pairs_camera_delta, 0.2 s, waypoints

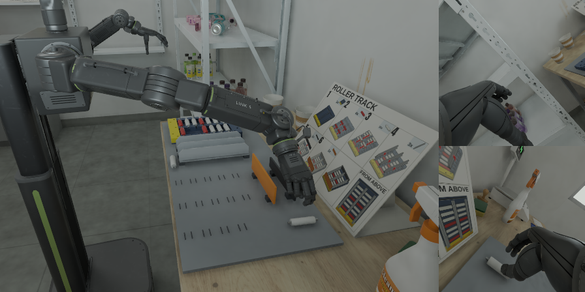R 210 128 752, 19 92 33, 19 30 -94, 21, tips 12 23 105, 20 56 105, 6 56 105, -9 34 55, -18 33 50. L -301 -469 1466, 30 80 52, -91 40 -9, 81, tips 13 10 103, 18 -89 104, 3 -90 105, -11 -90 102, -24 -88 86. Base. Camera 541, 0 -89 -46

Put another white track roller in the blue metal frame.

R: position x=+0 y=+25 z=-5 rotation rx=-0.6 ry=+1.4 rz=-0.1 grip=+1 thumb thumb_x=+0 thumb_y=+0 thumb_z=+0 middle middle_x=+0 middle_y=+0 middle_z=+0 ring ring_x=+0 ring_y=+0 ring_z=+0 little little_x=+0 little_y=+0 little_z=+0 | L: position x=+0 y=+0 z=+0 thumb thumb_x=+0 thumb_y=+0 thumb_z=+0 | base forward=+0 left=+0 turn_left=+0.0
